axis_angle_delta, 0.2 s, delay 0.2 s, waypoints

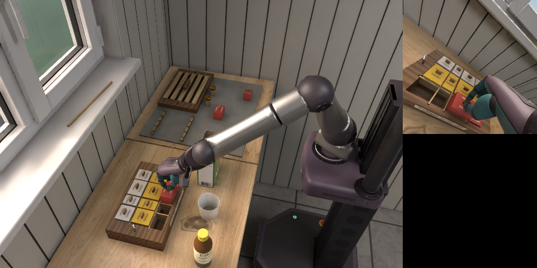R 594 313 107, 7 -1 -100, 100 -5 7, 0, tips 16 39 124, 17 55 125, 6 45 63, -10 43 56, -22 42 51. Base. Camera 283 984 1052, 20 -70 -69, -96 -27 -1

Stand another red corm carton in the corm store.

position: 0.1 0.1 -1.8; rotation: 0.55 -0.14 -0.82 0.1; gripper: 0.1; thumb: 0.2 1.0 -0.3; index: 0.1 -1.0 -0.4; middle: 0.0 0.0 0.0; ring: 0.0 -0.1 0.1; little: 0.1 -0.1 0.1
base: 0.0 0.0 0.0
